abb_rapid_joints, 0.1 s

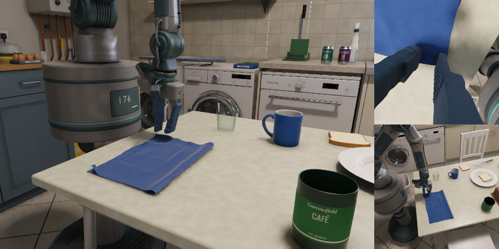R joints 11 43 134 -10 9 -91, 356 -70 39, -12 0 -99, -99 0 12, 25. Torso joints 216. Camera 852 -750 294, -49 83 -28, 86 51 1
MoveAbsJ [11.0,43.5,134.5,-9.8,8.9,-91.0], vmax, fine, tool0;
g_MoveTo 25.3;
Set_torso [215.7];

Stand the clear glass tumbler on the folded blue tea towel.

MoveAbsJ [11.4,41.0,134.2,-7.7,11.8,-93.6], vmax, fine, tool0;
